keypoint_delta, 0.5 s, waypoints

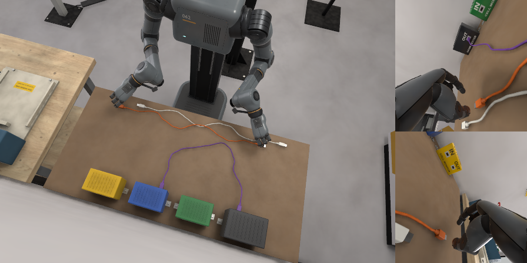R -337 1022 557, -58 81 8, -48 -26 -84, 18, tips 16 22 123, 26 69 125, 6 44 75, -13 40 67. L 361 1022 365, 53 82 -23, 1 27 96, 17, tips 17 -23 124, 26 -69 125, 6 -44 75, -13 -40 66. Base. Camera 1085, 5 93 37, 100 -5 0

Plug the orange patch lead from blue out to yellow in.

R505541497499499498503502506t500500500i500500500m500500500r500500500 L499542498500500499500499499t500500500i500500500m500500500r500500500 B500500500
